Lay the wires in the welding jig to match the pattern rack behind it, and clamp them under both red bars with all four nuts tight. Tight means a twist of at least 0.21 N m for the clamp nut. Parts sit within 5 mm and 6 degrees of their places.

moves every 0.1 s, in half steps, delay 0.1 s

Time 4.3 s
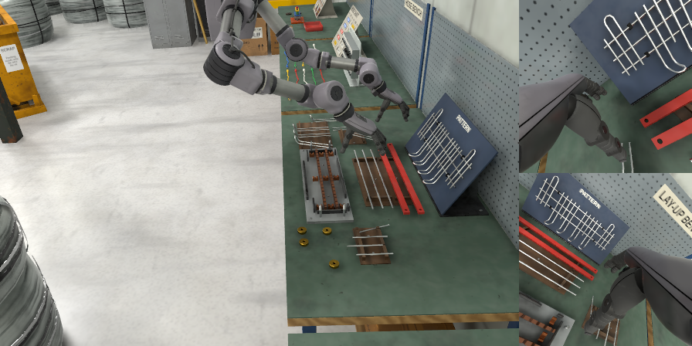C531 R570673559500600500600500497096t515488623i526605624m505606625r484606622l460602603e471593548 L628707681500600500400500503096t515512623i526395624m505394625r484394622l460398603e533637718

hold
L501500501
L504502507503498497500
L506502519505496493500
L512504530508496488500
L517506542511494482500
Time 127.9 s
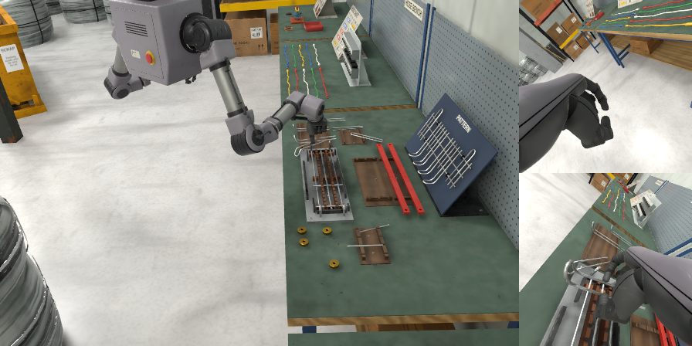C531 R542713647500600500520500598011t514527609i522562609m505545563r488543557l472540551e483660564 L403690786500600500477500403002t515466608i522441609m505457574r489460566l473462560e337659708

R497550438501500501500
R498564472
R498562489
R500542497
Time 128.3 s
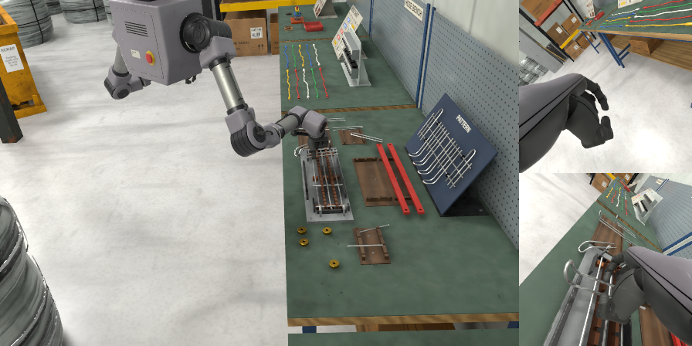C531 R541725638500600500520500598011t514527609i522562609m505545563r488543557l472540551e482658559 L403690786500600500477500403002t515466608i522441609m505457574r489460566l473462560e338659708

R500518500
hold
hold
hold
R500500503500500503500
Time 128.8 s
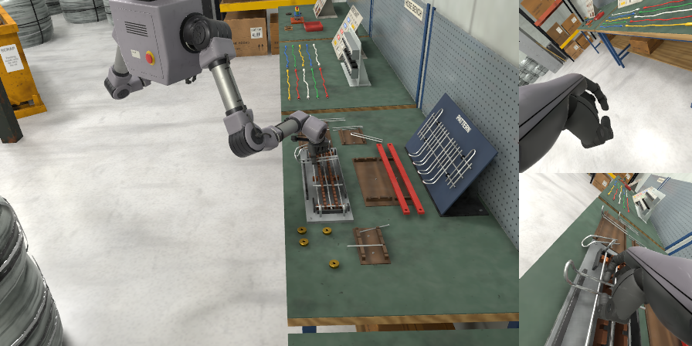C531 R541727638500600500520500598011t514527609i522562609m505545563r488543557l472540551e481659560 L403690786500600500477500403002t515466608i522441609m505457574r489460566l473462560e338659708

R500504503498502507500
R501506501498504510500
R501508501497504511500
R501510501498504510500
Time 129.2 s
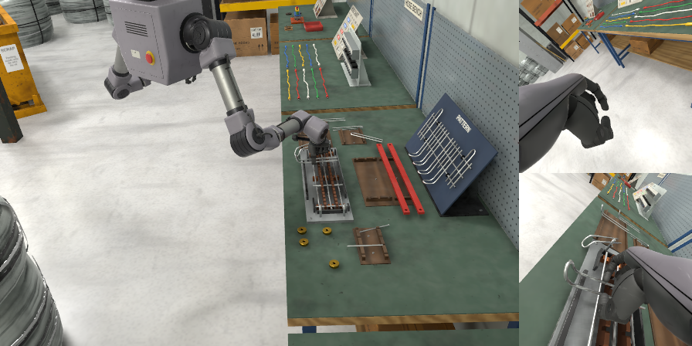C531 R541728638493600499522503597011t514527609i522562609m505545563r488543557l472540551e482660562 L403690786500600500477500403002t515466608i522441609m505457574r489460566l473462560e338659708

R500510503500502506500
R500512500
R500510500
R500504500
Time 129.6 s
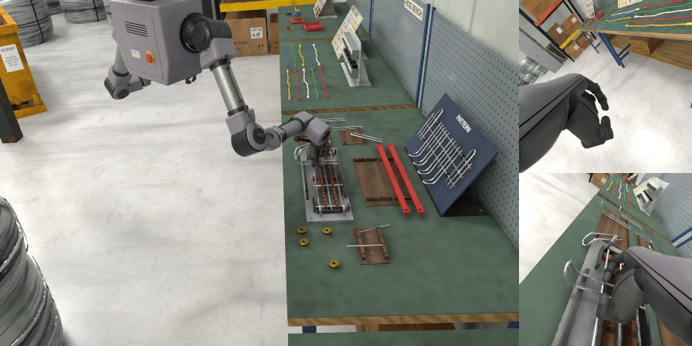C531 R541731638491600499523503597011t514527609i522562609m505545563r488543557l472540551e482661564 L403690786500600500477500403002t515466608i522441609m505457574r489460566l473462560e338659708

R500502500t502507497i500494497
Rt500501500i500499500
Rt500499500i500501500
hold
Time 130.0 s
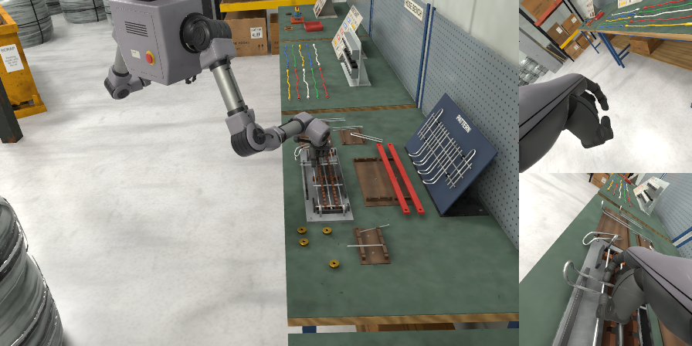C531 R541731638491600499523503597012t514526609i522562610m505545563r488543557l472540551e482661565 L403690786500600500477500403002t515466608i522441609m505457574r489460566l473462560e338659708

Rt500499500i500501500
Rt500498500i500503500m500500501r500500501l500500501
Rt501496500i501506500m500499506r500498505l500499504
Rt501498500m500498507r500497506l501498505
Rm500499507r500498507l501498506
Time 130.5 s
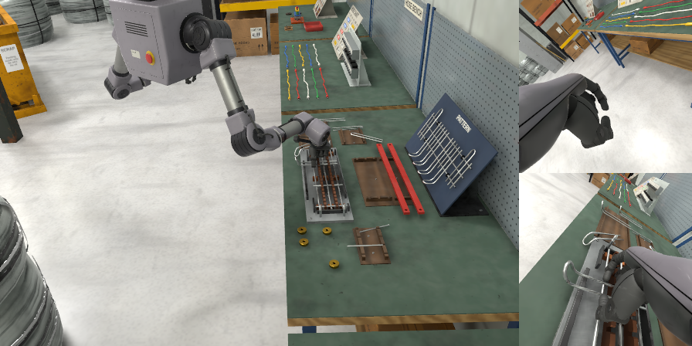C531 R541731638491600499523503597017t515523609i523567610m505544566r488541559l472539554e482661565 L403690786500600500477500403002t515466608i522441609m505457574r489460566l473462560e338659708

Rm500500506
Rr500500503l500500503
hold
Rm500500501r500500501l500500501
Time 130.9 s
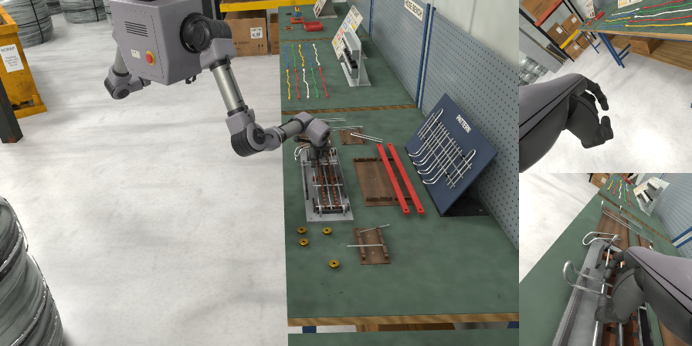C531 R541731638491600499523503597018t515523609i523569610m505543573r489540565l473538559e482661565 L403690786500600500477500403002t515466608i522441609m505457574r489460566l473462560e338659708

Rm500500501
hold
R500496500
R500486500
R501474499
R501458499
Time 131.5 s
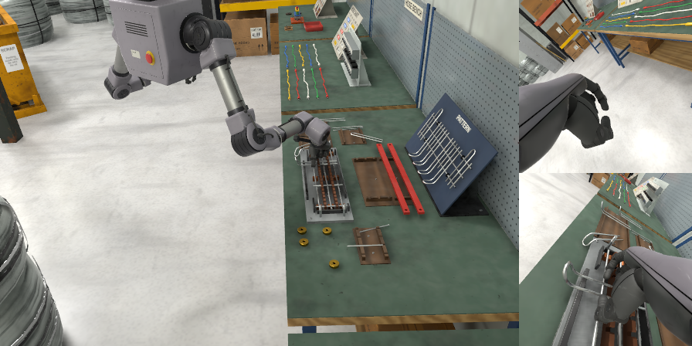C531 R541729638491600499523503597018t515523609i523569610m505543574r489540566l473538559e483660563 L403690786500600500477500403002t515466608i522441609m505457574r489460566l473462560e338659708

R500446500t500498500i500503500
R500442500
R500452500
R500474500t500499500
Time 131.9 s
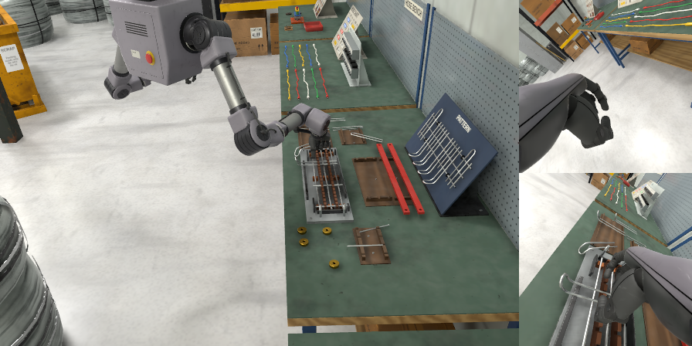C531 R541718638491600499523503597021t515522609i523571610m505543574r489540566l473538559e487654557 L403690786500600500477500403002t515466608i522441609m505457574r489460566l473462560e338659708

R499492501
hold
hold
B501501499
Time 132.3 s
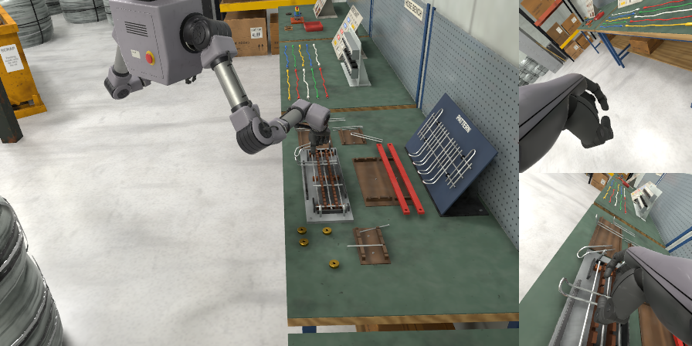C531 R541716638491600499523503597021t515521609i523572610m505543574r489540566l473538559e487654556 L403690786500600500477500403002t515466608i522441609m505457574r489460566l473462560e338659708

B504506495
B510514490
B517523483
B523531477
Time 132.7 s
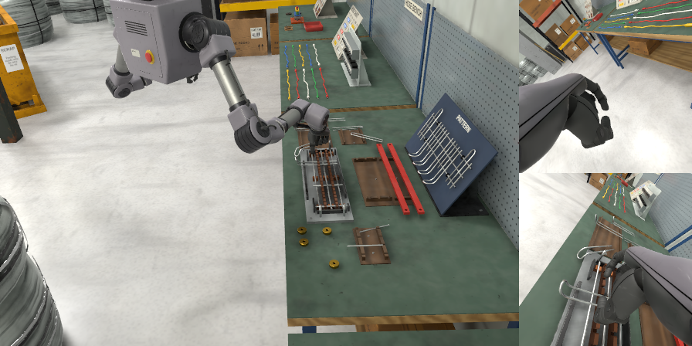C531 R540716641491600499526503597021t515521609i523572610m505543574r489540566l473538559e484654560 L406690792500600500475500403002t515466608i522441609m505457574r489460566l473462560e339659716

B528538471
B533543467
B537548463
B540551460
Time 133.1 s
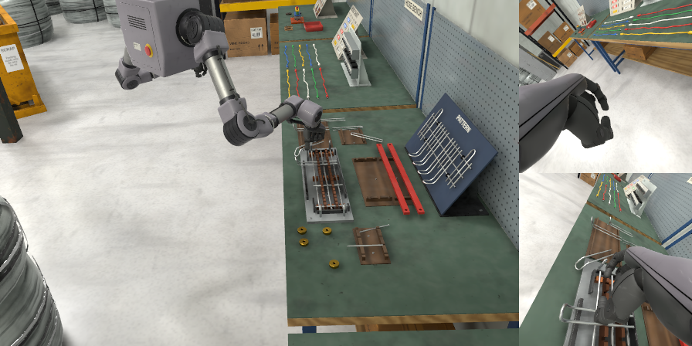C531 R536716651491600500535503594021t515521609i523572610m505543574r489540566l473538559e473653576 L418690815500600500466500406002t515466608i522441609m505457574r489460566l473462560e344660745

B541553458
B542555457
B542555457
B541553459
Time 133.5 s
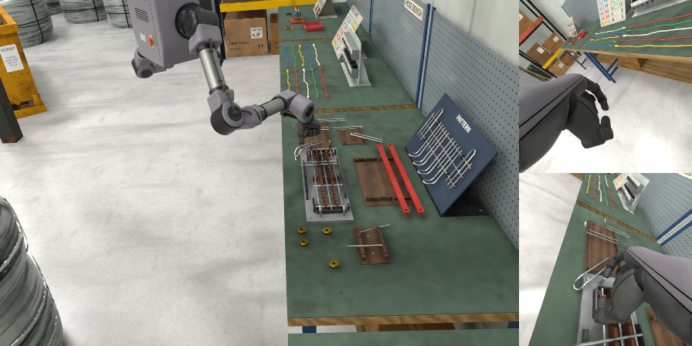C531 R533716664491600501547503588021t515521609i523572610m505543574r489540566l473538559e461653597 L436689842500600500454500411002t515466608i522441609m505457574r489460566l473462560e354660782

B538549461
B535545464
B531541468
B526535473
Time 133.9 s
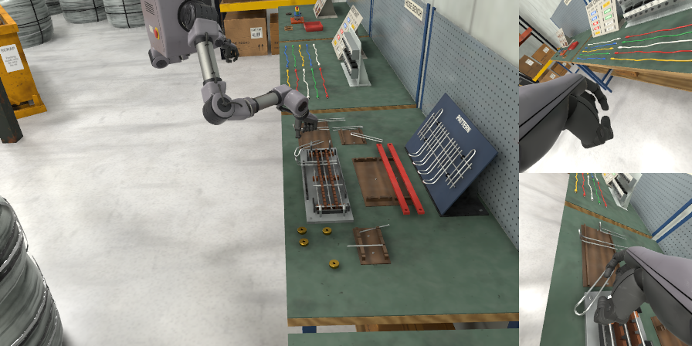C531 R532716676491600502556503583021t515521609i523572610m505543574r489540566l473538559e453654617 L455690863500600500444500417002t515466608i522441609m505457574r489460566l473462560e367660812

B520528479
B515520484
B509512490
hold
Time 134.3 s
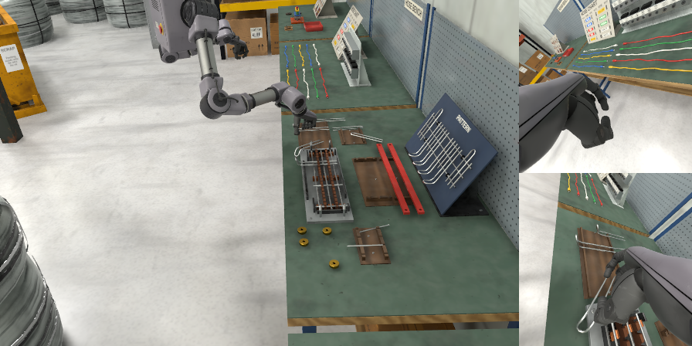C531 R532716681491600503560503580021t515521609i523572610m505543574r489540566l473538559e450654626 L465689872500600500440500420002t515466608i522441609m505457574r489460566l473462560e374659826

hold
hold
hold
hold
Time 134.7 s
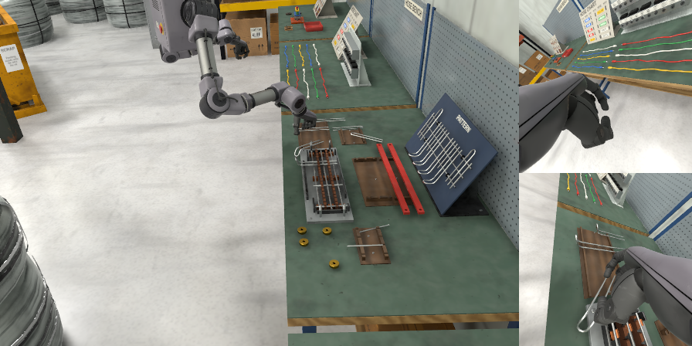C531 R532716680491600503560503580021t515521609i523572610m505543574r489540566l473538559e450654626 L465690871500600500440500420002t515466608i522441609m505457574r489460566l473462560e374659825

hold
R505500517500494500500
R511500539500488497500
R518500560499484496500
